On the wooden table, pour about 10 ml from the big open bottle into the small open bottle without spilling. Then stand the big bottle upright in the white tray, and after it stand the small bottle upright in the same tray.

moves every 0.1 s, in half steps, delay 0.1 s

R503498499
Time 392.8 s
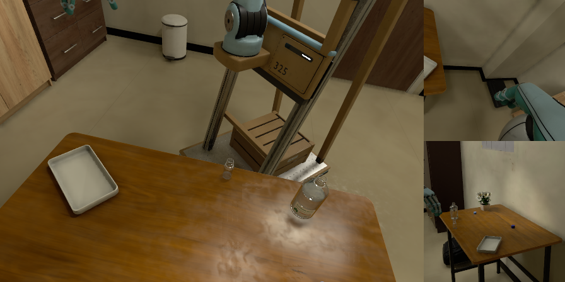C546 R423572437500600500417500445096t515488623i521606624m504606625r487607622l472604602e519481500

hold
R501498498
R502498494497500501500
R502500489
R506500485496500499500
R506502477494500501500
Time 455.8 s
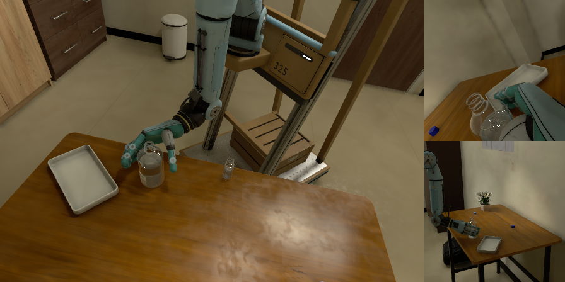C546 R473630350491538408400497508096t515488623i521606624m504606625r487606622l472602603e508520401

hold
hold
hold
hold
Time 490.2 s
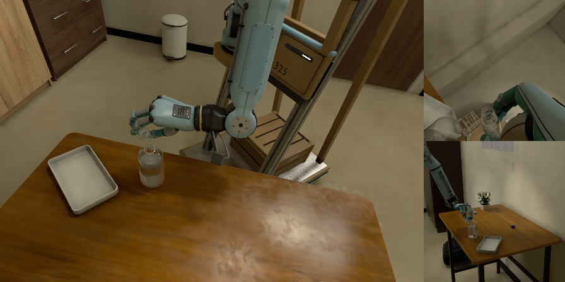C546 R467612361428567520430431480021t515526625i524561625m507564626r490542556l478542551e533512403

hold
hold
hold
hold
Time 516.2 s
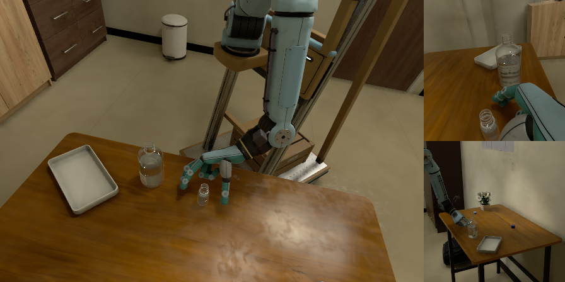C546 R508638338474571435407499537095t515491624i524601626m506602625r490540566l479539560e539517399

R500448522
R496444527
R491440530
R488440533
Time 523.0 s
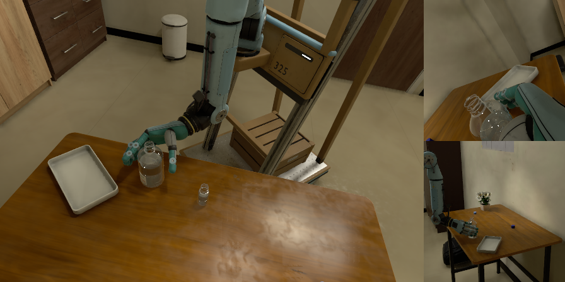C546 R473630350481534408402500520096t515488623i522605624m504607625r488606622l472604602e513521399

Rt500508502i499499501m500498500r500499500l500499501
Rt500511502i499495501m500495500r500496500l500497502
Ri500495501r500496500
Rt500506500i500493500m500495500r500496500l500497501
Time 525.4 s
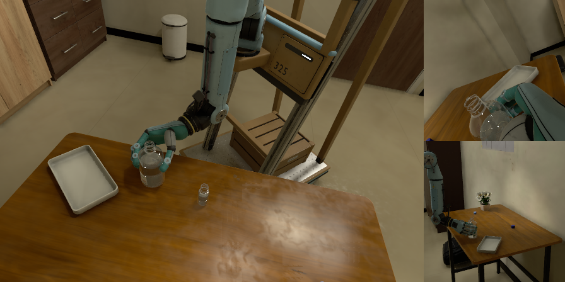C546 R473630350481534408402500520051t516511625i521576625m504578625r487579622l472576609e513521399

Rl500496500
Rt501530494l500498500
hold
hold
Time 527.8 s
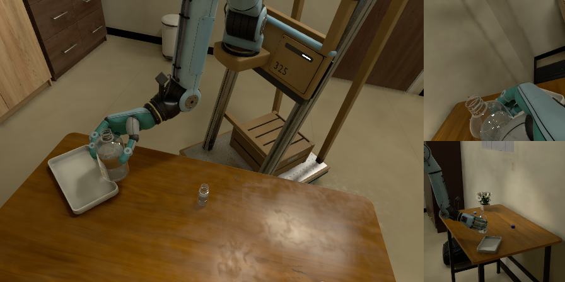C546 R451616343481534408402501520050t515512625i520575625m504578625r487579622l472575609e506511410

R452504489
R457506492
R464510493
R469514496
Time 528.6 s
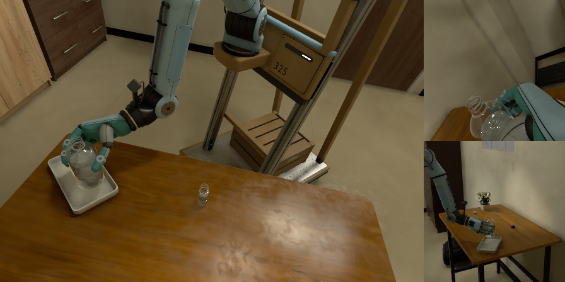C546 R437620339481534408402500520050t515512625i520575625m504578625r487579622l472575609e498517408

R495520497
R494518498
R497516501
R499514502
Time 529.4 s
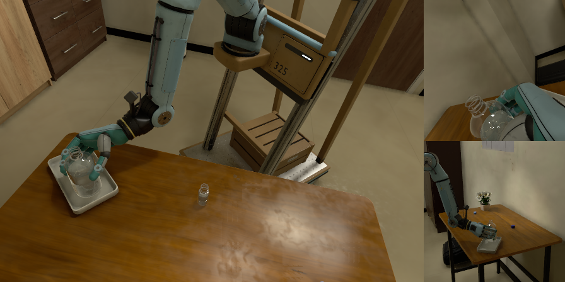C546 R435626338481534408402501520050t515512625i520575625m504578625r487579622l472575609e495523405

hold
hold
hold
hold
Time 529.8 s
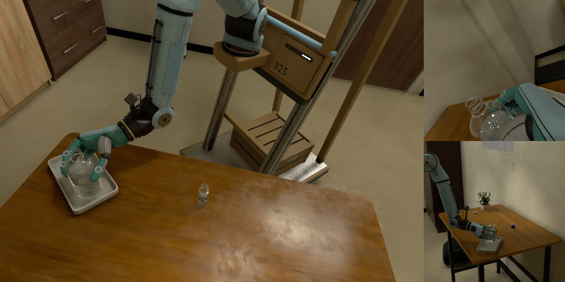C546 R436627338481534408402501520050t515512625i520575625m504578625r487579622l472575609e495523404

hold
hold
R501498503
R501500503
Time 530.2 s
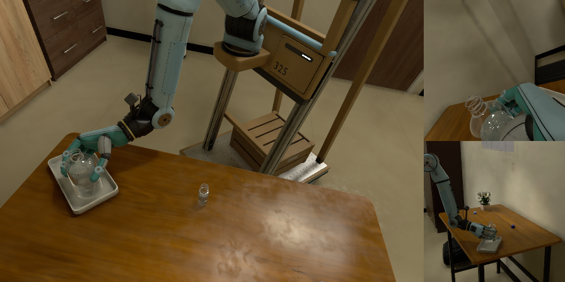C546 R436627338481534408402501520050t515512625i520575625m504578625r487579622l472575609e495523404

R501502503
R501502503
R501502503
hold
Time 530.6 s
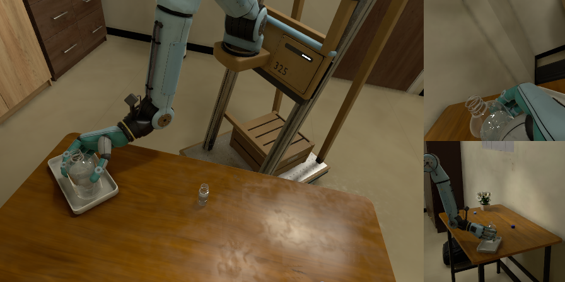C546 R435628338481534408402501520050t515512625i520575625m504578625r487579622l472575609e495524404

R502500501
R502500501
R503500499
R502502501
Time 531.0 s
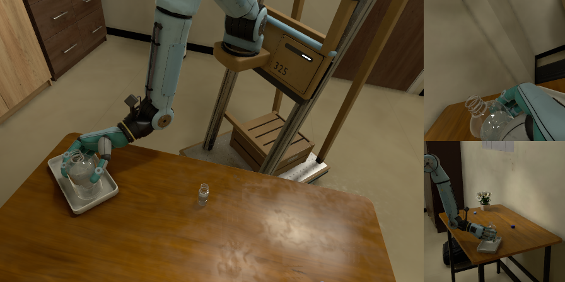C546 R435628338481534408402500520050t515512625i520575625m504578625r487579622l472575609e495525404

hold
R502496501
R501496503
hold
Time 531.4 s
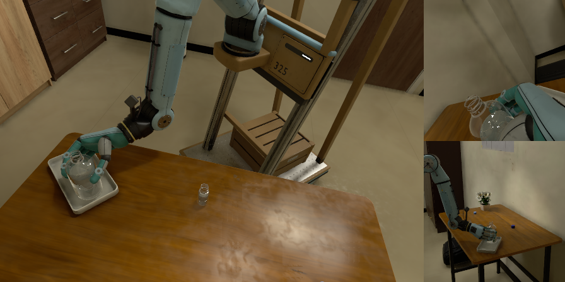C546 R435629338481534408402500520050t515512625i521575625m504578625r488579622l473575609e495525404

hold
hold
Rt498530493i500484496r500495499
Rt498524496i500487498m500493499r500496500
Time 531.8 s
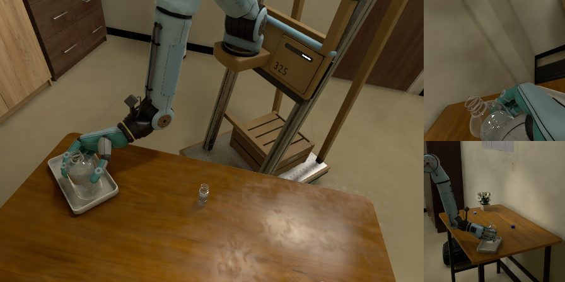C546 R435629338481534408402500520050t515512625i521575625m504578625r488579622l473575609e494525404

Rt499510499i500495499m500497499r500499500l500499500
R503498502t501500500i500501500m500501500r500501500l500501500
hold
Rt501500500i500501500m500501500r500501500l500502500
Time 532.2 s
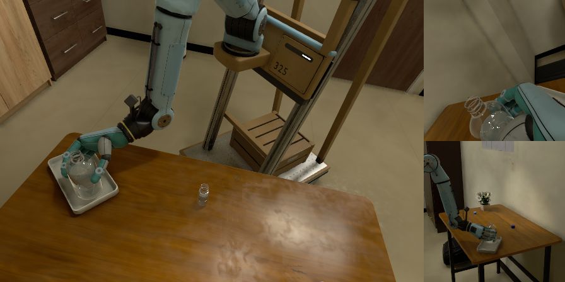C546 R435629338481534408402501520052t515510624i521576625m504578625r487580622l472576609e494525404

Ri500501500m500501500r500501500
Rt500498500i499503500m500503500r500503500l500503500
Rt500495500i499508500m500507500r500506500l501506500
Rt499493500i500512500m500509500r500509500l500512500
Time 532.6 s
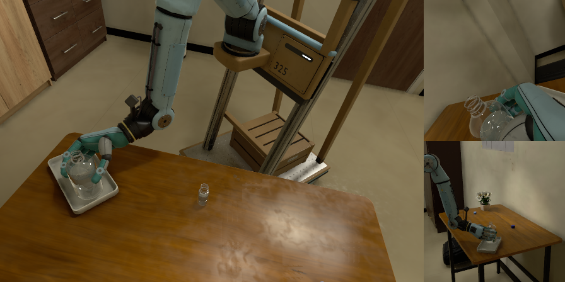C546 R436629338481534408402500520056t515509624i521578625m504581625r487582622l472578609e495525404

Rt500492500i501512500m500510500r500510500l500513499
Rt500492500i501511500m500510500r500510500l500511497
Rt500491500i500510500m500510500r500510500l500509496
Rt500490499m500510500r500510500l499510495
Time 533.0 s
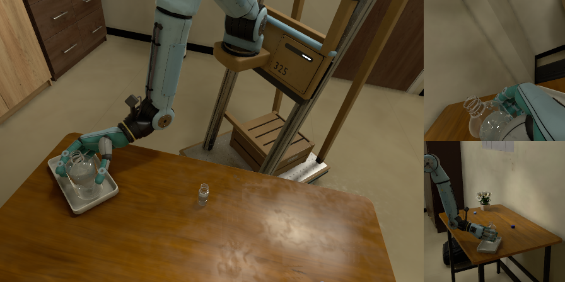C546 R436629338481534408402501520078t515499624i521593626m504593626r487594622l473592608e495525404

Rt500491499i500509499m500510500r500510500l499510495
Rl499507497
Rl499505497
Rl500502499
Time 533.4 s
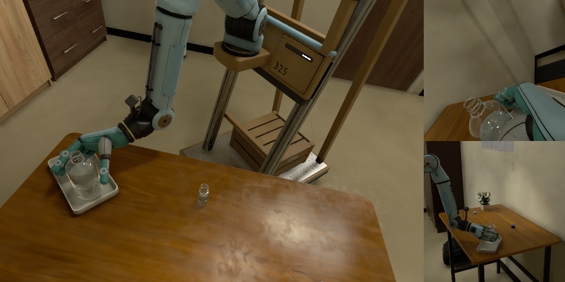C546 R436629338481534408402501520096t515488623i521605625m504605626r487607622l472603603e495525404

hold
hold
hold
hold
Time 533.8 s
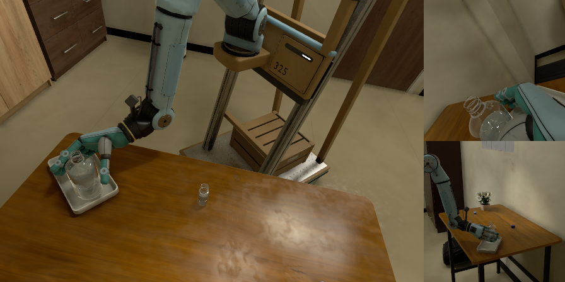C546 R436629338481534408402501520096t515487623i521605624m504606626r487607622l472605602e495525404

hold
R501494503
R501492506
R502488511
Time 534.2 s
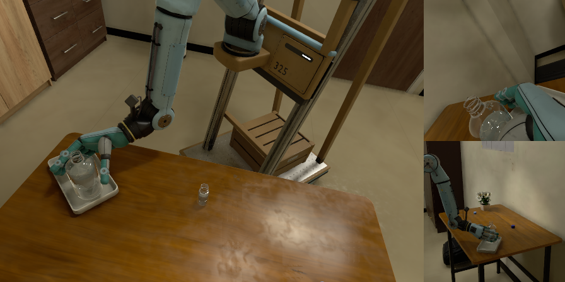C546 R436629338481534408402501520096t515487623i521605624m504606626r487607622l472604602e495525404

R503484517
R506478523
R511474527
R513470531
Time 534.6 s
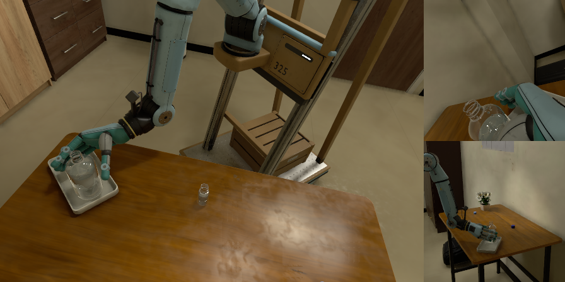C546 R436626341481534408402500520096t515487623i521605624m504606626r487607622l472604602e495522405

R515464532
R519462532
R523460530
R527460528502498501500
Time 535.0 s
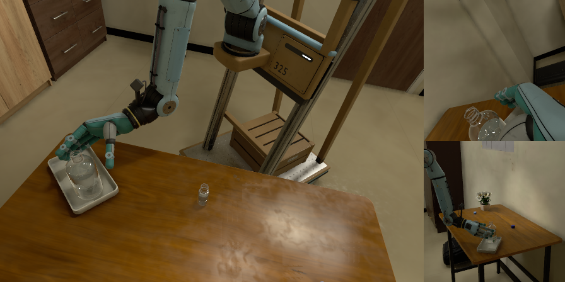C546 R438621346481534408402500520096t515487623i521605624m504606626r487607622l472604602e496517409

R530458527
R535458524507496500500
R541458521510494500500
R548458518514492500500
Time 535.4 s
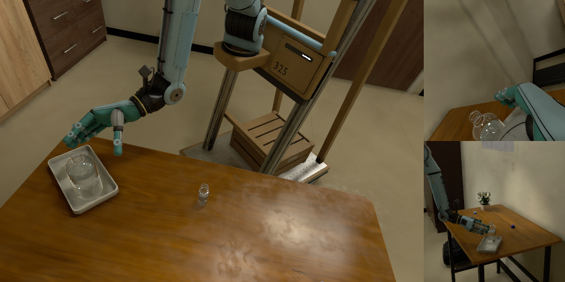C546 R443615350482536408402500519096t515487623i521605624m504606626r487607622l472604602e500510414

R552460516516488501500
R560464511519486501500
R569468505523484501500
R575470500526482501500
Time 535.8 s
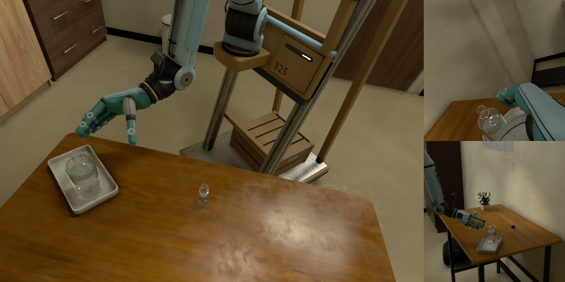C546 R451609353487544411401498513096t515487623i521605624m504606626r487607622l472604602e507501421

R577472497529482500500
R582478490532480500500
R588482485532480500500
R591490480532480500500
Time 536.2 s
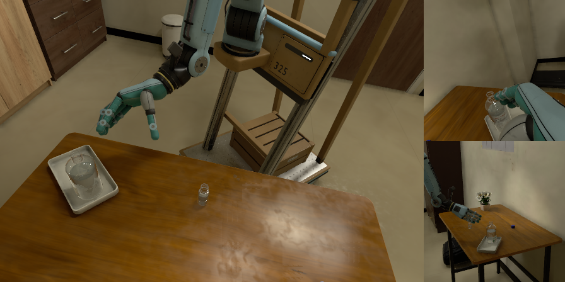C546 R464605352496558418400497503096t515487623i521605624m504606626r487607622l472604602e516494429

R589494478532480500500
R587502479531480501500e557486512
R584506479528482502500
R585514478526484501500
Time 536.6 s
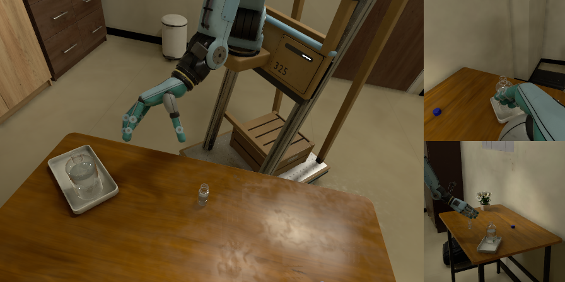C546 R479605349504571430400497491096t515487623i521605624m504606626r487607622l472604602e525490433

R581516477522486500500
R575520478520486499500
R567524480517488500500
R556528485514492500500
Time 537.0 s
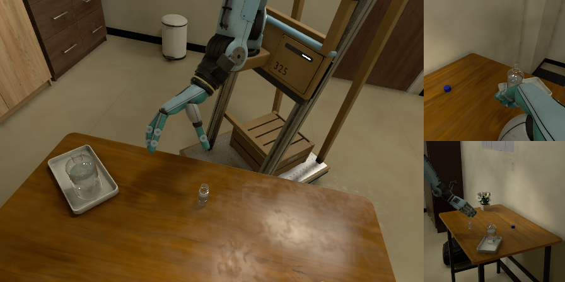C546 R493608346510580441402499482096t515487623i521605624m504606626r487607622l472604602e533490432

R548532489512494501500
R540532491
R532532492504496501500
R526530494
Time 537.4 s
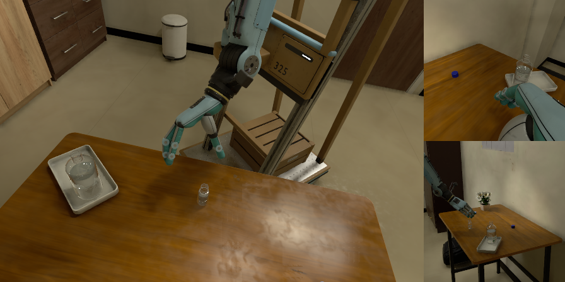C546 R501614344512584448402500478096t515487623i521605624m504606626r487607622l472604602e538492428

R521526495
R517522497
R511516498
R508512498
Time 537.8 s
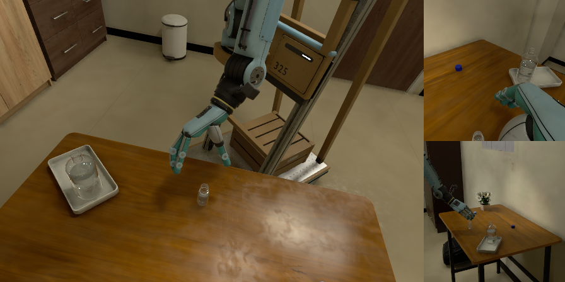C546 R505619343513585449403500477096t515487623i521605624m504606626r487607622l472604602e539494424

R506508499
R504504501
hold
hold
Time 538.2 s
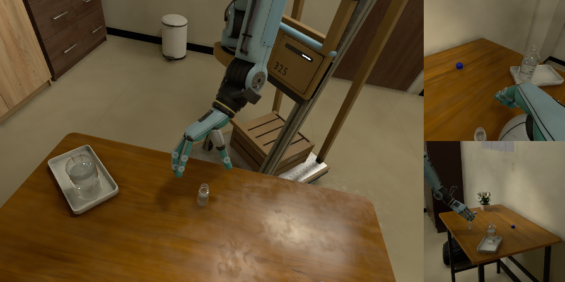C546 R506621342513585449403500477096t515487623i521605624m504606626r487607622l472604602e539496422

hold
Rr500498500
Ri501500500m501501500r500478500l501492504
Ri502500500m502501500r501451488l503463506
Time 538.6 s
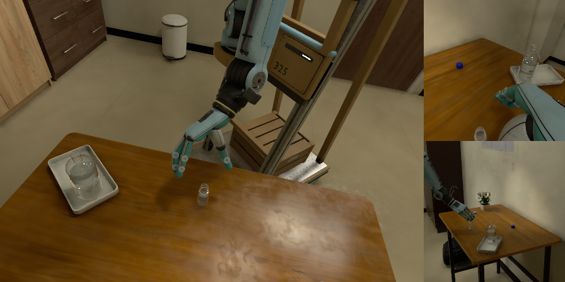C546 R506621342513585449403500477096t515487623i521605624m504606626r487607622l472604602e539496422

Rr503439458l507439486
Rr503461449l506448460
Rm501500500r502485464l504475456
Rl500497475
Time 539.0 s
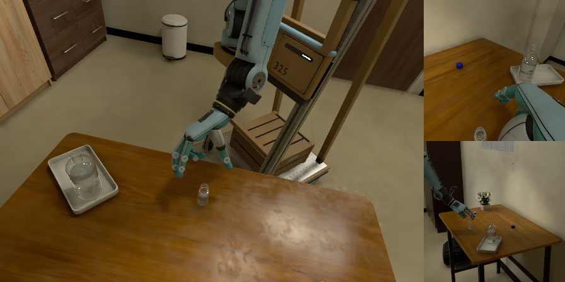C546 R506621342513585449403500477096t515487623i523605624m506607626r490541583l479542588e539496422

Rr500500498l500500492
Rt500502501i501495501m500498500r500501495l500501495
R502502501t500505501i501491501m500495499r500501496
R502506501t500508502i500490501m500491500
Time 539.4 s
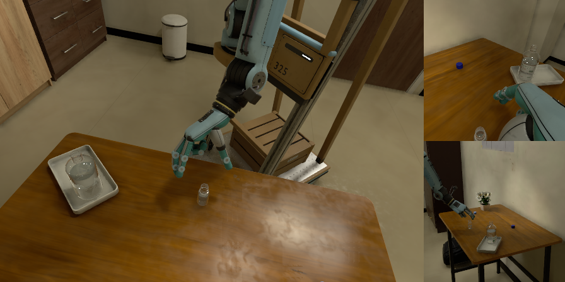C546 R506621342513585449403500477096t515488623i523604625m506606626r490540569l479539562e539496422

R503512499t500510501i500490500m500490500
R502518497t500511500i500490500m500490500
R503524495t500510500i500496500m500490500
R502530494t500503500i500497500m500495500
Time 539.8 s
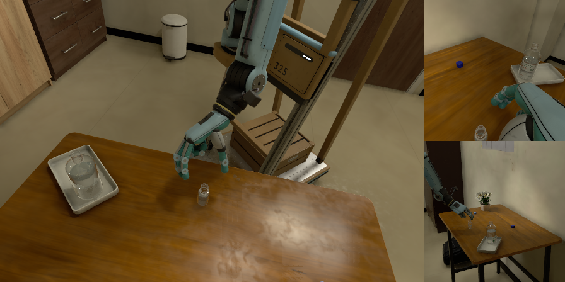C546 R507623342513585449403500477077t515500625i524590625m506594625r490540566l478539559e539497420

R502532494t500503500m500495500
R503534492t500503500m500499500r500500499
R501534491t500513500i500495500m500495500r500500498l501500498
R502534489t500501500i500499500m500499500r499500500l501500500
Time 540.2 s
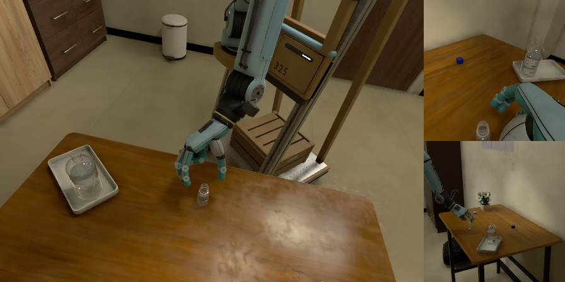C546 R507628341513585449403500477067t515505625i524587625m506587625r490540566l478539559e538500415

R502534489t500503500i500498500m500497500r499500500
R504534491t500495500i500502500m500501500r500500501l500500501
R504530493
R504524493
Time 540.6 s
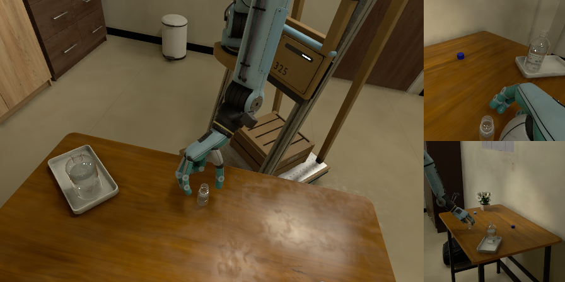C546 R507634339513585449403500477060t515510625i524585625m506585625r490540566l479539559e538505410

R503518495
R502514494
R499510497
R501508498
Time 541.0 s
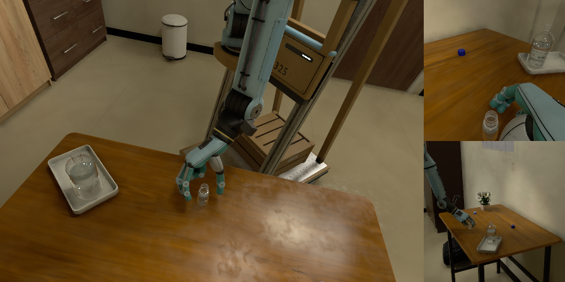C546 R508638337513585449403500477064t515507625i524586625m506586625r490540566l479539559e537508407

hold
hold
R500498500
hold
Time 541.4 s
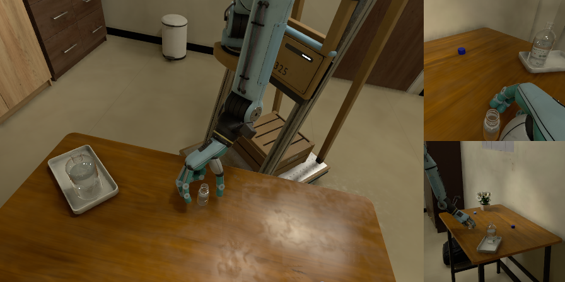C546 R508640337513585449403500477064t515507625i524586625m506586625r490540566l479539559e537509406

hold
hold
Rt500502500i500497500m500497500
Rt500504500i500495500m500495500
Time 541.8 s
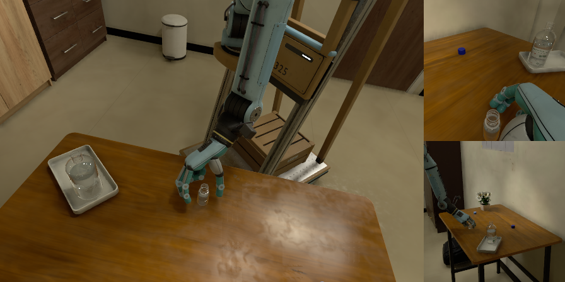C546 R507640337513585449403500477064t515507625i524586625m506586625r490540566l479539559e537509406

Rm500495500
Rt500503500i500495500m500495500
Rt500503500i500495500m500495500
Rt500503500i500495500m500495500
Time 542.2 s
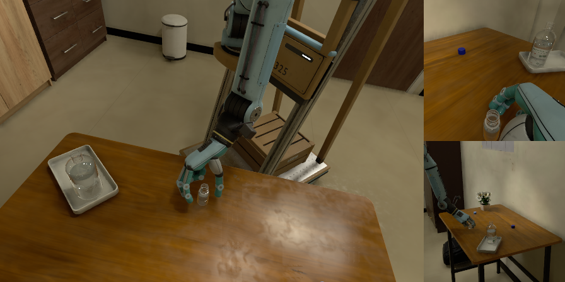C546 R507640337513585449403500477055t515511625i524581626m506581625r490540566l479539559e537509406

Rt500504500i500495500m500495500
Rt500504500i500495500m500495500
Rt500504500i500495500m500495500
Rt500505500i500495500m500495500
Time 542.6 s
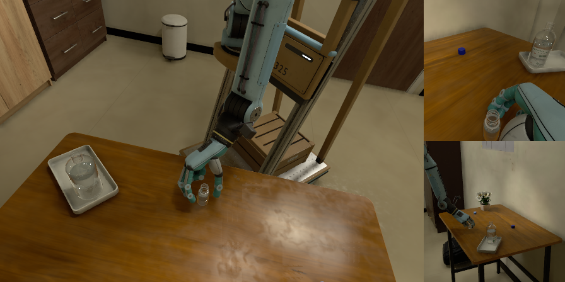C546 R507640337513585449403500477044t515515625i524574626m506574625r490540566l479539559e537509406

Rt500505500i500494500m500495500
Rt500506500i500494500m500495500
Rt500506500i500494500m500495500
Rt499506500i500494500m500495500
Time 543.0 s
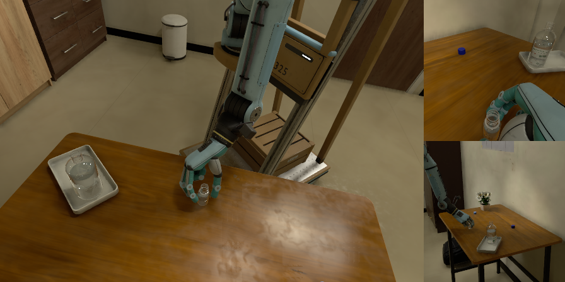C546 R507640337513585449403500477031t516521625i524567626m506568625r490540566l479539559e537509406

Rt499506500i500494500m500495500
Rt500502500i500494500m500499500
Rt500506498i500498499m500498499
Rt501511497i499497498m500496498r500500498l500500498
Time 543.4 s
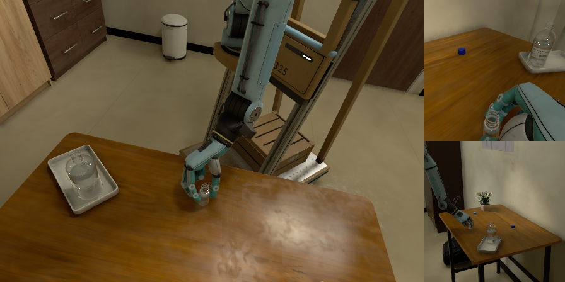C546 R507640337513585449403500477023t515524625i524561626m506564626r490540566l479539559e537509406

Rt501514497i499496498m500495498r500500497
Rt501510498r500500497l501500497
Rr500500497
Rt501510498r500500497l501501498
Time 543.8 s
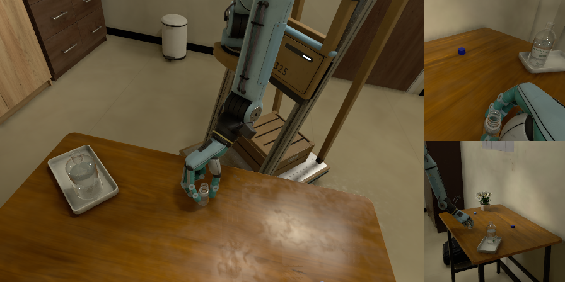C546 R507640337513585449403500477021t515526624i524562625m506564626r490540563l479539557e537509406

Rr500500497l500500498
Rm500494498r500500497l500500498
Rt501511497l500500498
Ri499495498r500501497l500501498
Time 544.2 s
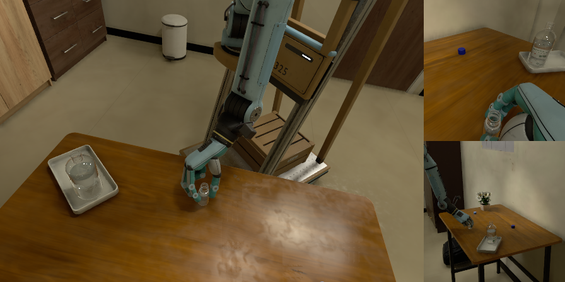C546 R507640337513585449403500477021t515526625i524562625m506564626r490540560l479540554e537509406

Rl500501498
hold
Rt501512497i499494498m499493497r500501499l500501499
R501496503t501513497l500501499
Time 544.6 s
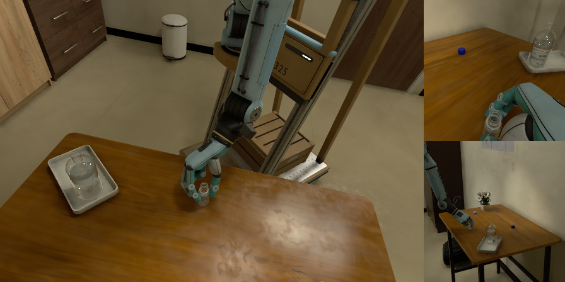C546 R507640337513585449403500477021t515527624i524561625m507564626r490541557l478541552e537509406

Rr499501499
R501490503t501514496m500493497r499501499
R501484503r500501499e509492508
R498478503r500501499
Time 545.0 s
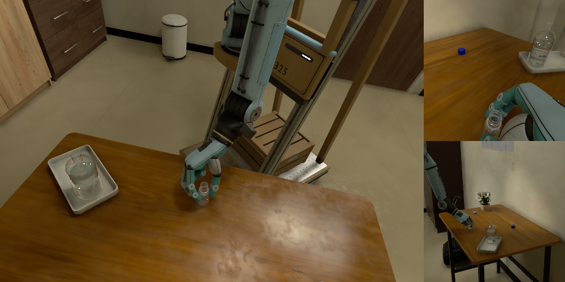C546 R507639337513585449403500477021t515527624i524561625m506564625r490542556l478542551e537509406

R494476506i499493498m500492497
R489474512
R487474515
R479472520
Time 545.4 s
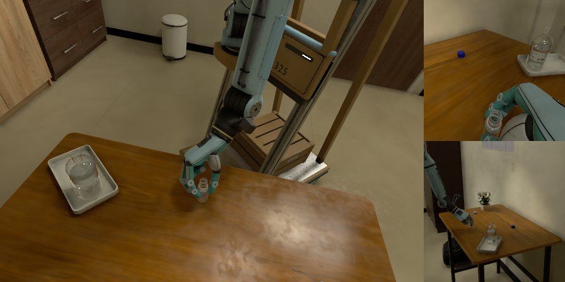C546 R507636338513585449403500477021t515527624i524561625m506564625r490543556l478542551e538506408

R473474523
R464474529
R456476533
R448474537
